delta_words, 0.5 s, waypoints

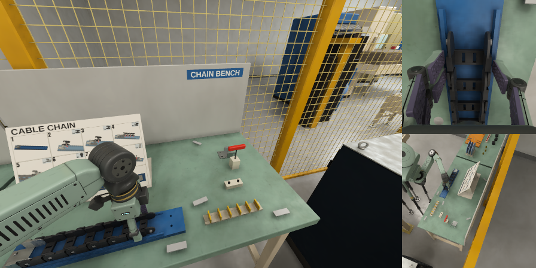R -187 457 238, 0 100 1, 24 1 -97, 64. Base. Head -20 31. Camera 502, 0 52 85, 100 0 0

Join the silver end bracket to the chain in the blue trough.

R right 40 up 46 away 45 tipaway 0
